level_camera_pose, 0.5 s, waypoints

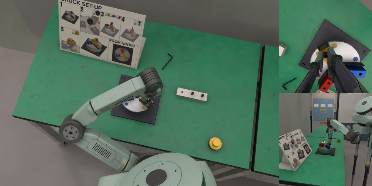R 58 1286 435, 0 100 0, -94 0 -33, 8. Base. Camera 2256, 1 94 34, 100 -1 0
R514822359500600500406500467008 B500500500

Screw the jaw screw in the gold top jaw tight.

R514821359500600500409500542022
